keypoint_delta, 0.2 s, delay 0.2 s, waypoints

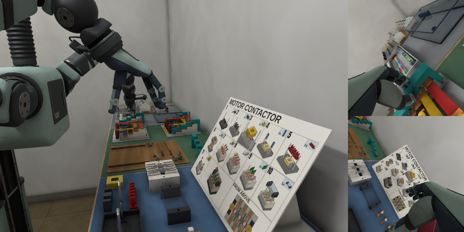R -82 90 480, -1 100 0, 89 1 46, 81, tips 13 -10 103, 18 89 104, 3 90 105, -11 90 102. L -256 314 1364, -1 100 2, 18 2 -98, 13, tips 12 -26 104, 19 -52 105, 5 -52 105, -8 -36 47. Base. Camera 394, -1 23 97, 100 4 0

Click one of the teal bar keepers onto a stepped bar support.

R500500500499500501500500500 L502502502495500510499501486t501482494i498509497m500510496r500501501 B500500500
